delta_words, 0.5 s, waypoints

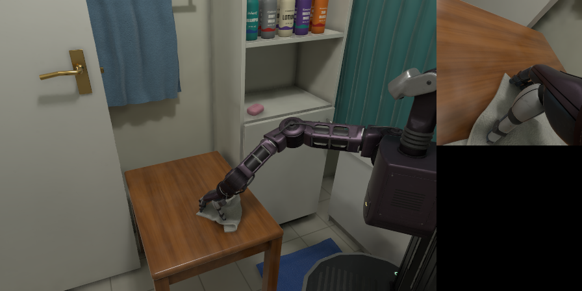R -37 784 879, 2 100 -2, -84 3 54, 81, tips 12 -11 103, 17 87 105, 2 92 104, -10 90 102, -23 85 87. Camera 1299, -1 49 87, 100 2 0

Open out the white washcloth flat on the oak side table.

R left 2 down 3 near 2 tipaway 0t502503501i501502499m502494502r500501500l500502498
